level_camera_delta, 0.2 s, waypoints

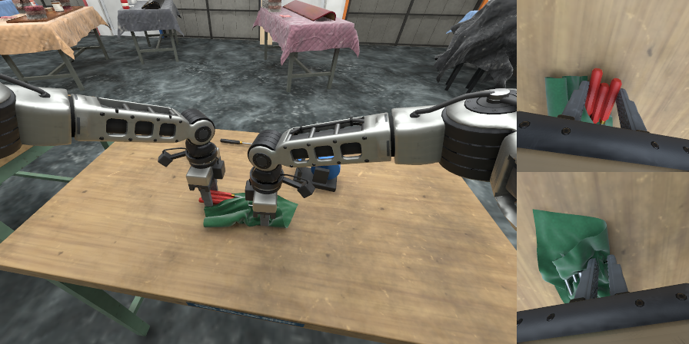R 17 453 323, 0 100 0, -9 0 -100, 15. L -127 445 391, 0 100 0, 12 0 99, 41. Base. Camera 1327, 0 68 73, 100 0 0

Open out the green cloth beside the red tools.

R502485495500500500498 L500500500500498500493 B500500500
